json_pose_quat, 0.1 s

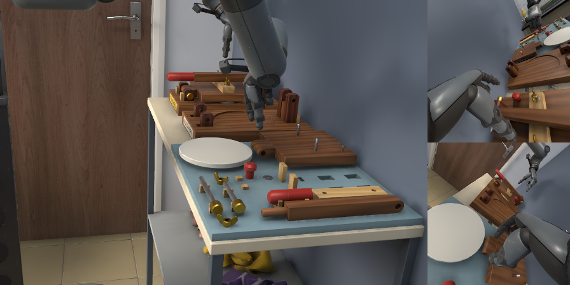R 454 -249 923, 17 -2 -99, 33 94 4, 22, tips 17 20 124, 26 72 125, 6 44 75, -13 40 66. L 652 235 979, 8 -20 -98, -39 90 -21, 71, tips 17 13 122, 29 -106 124, 6 -44 75, -13 -40 67. Base. Camera -91 -1167 1246, 41 85 -34, 91 -41 6
{"right": {"position": [0.454, -0.249, 0.923], "rotation": [0.083, 0.170, 0.982, 0.005], "gripper": 0.022, "thumb": [0.017, 0.020, 0.124], "index": [0.026, 0.072, 0.125], "middle": [0.006, 0.044, 0.075], "ring": [-0.013, 0.040, 0.066]}, "left": {"position": [0.652, 0.235, 0.979], "rotation": [0.020, -0.202, 0.974, -0.104], "gripper": 0.071, "thumb": [0.017, 0.013, 0.122], "index": [0.029, -0.106, 0.124], "middle": [0.006, -0.044, 0.075], "ring": [-0.013, -0.040, 0.067]}, "base": [0.000, 0.000, 0.000]}

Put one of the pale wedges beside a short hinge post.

{"right": {"position": [0.460, -0.306, 0.901], "rotation": [0.107, 0.185, 0.977, 0.003], "gripper": 0.017, "thumb": [0.017, 0.022, 0.123], "index": [0.025, 0.070, 0.125]}}
